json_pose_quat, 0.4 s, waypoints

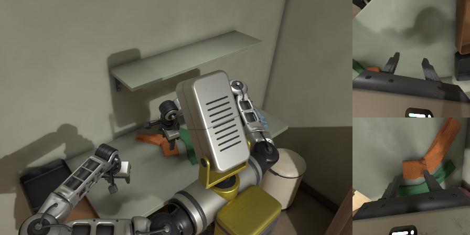R 434 -111 82, 20 -13 -97, 94 -24 23, 63. L 383 168 85, 24 -23 -94, 68 73 -1, 60. Base. Camera -303 468 917, 61 -52 -60, -65 -76 0
{"right": {"position": [0.434, -0.111, 0.082], "rotation": [0.116, 0.787, 0.604, 0.040], "gripper": 0.063}, "left": {"position": [0.383, 0.168, 0.085], "rotation": [0.158, 0.358, 0.918, -0.065], "gripper": 0.060}, "base": [0.000, 0.000, 0.000]}

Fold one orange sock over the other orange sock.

{"right": {"position": [0.444, -0.112, 0.077], "rotation": [0.093, 0.668, 0.738, 0.003], "gripper": 0.067}, "left": {"position": [0.383, 0.169, 0.085]}}
